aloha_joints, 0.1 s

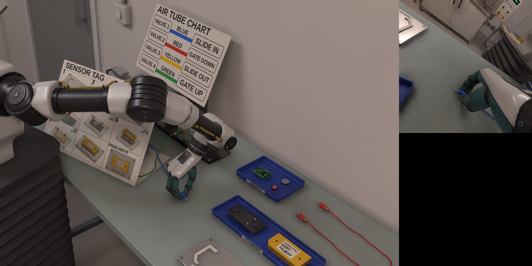R joints -46 114 74 -51 85 5, 285 -506 874, -1 -2 -100, -91 41 0, 8, tips 16 37 123, 23 60 125, 6 59 124, -10 43 56, -22 42 51. Torso joints 305. Base. Camera -682 -1185 1858, 70 46 -54, 56 -83 4
[-0.799, 1.987, 1.299, -0.884, 1.490, 0.086, 0.08, 0.016, 0.037, 0.123, 0.023, 0.060, 0.125, 0.006, 0.059, 0.124, -0.010, 0.043, 0.056, -0.022, 0.042, 0.051, 0.305, 0.000, 0.000, 0.000]

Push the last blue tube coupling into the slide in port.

[-0.804, 1.988, 1.297, -0.880, 1.488, 0.083, 0.00, 0.017, 0.050, 0.119, 0.022, 0.053, 0.123, 0.006, 0.054, 0.122, -0.010, 0.043, 0.056, -0.021, 0.041, 0.051, 0.305, 0.000, 0.000, 0.000]
